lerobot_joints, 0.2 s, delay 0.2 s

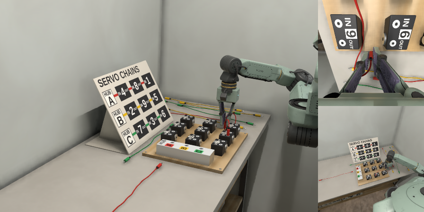R joints 85 104 -63 126 -63 102 -43, 546 -107 47, 0 0 -100, 100 0 0, 10. Torso joints 531. Base. Camera 175 1448 604, 38 -87 -30, -91 -41 3
{"j1.pos": 85.4, "j2.pos": 103.9, "j3.pos": -63.2, "j4.pos": 126.3, "j5.pos": -62.5, "j6.pos": 102.0, "j7.pos": -42.7, "grip.pos": 8, "t1.pos": 530.9, "forward.pos": 0.0, "left.pos": 0.0, "turn_left.pos": 0.0}

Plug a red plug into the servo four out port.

{"j1.pos": 85.5, "j2.pos": 104.0, "j3.pos": -62.9, "j4.pos": 125.9, "j5.pos": -62.2, "j6.pos": 102.2, "j7.pos": -42.9, "grip.pos": 6, "t1.pos": 530.9, "forward.pos": -0.1, "left.pos": -0.1, "turn_left.pos": 0.0}
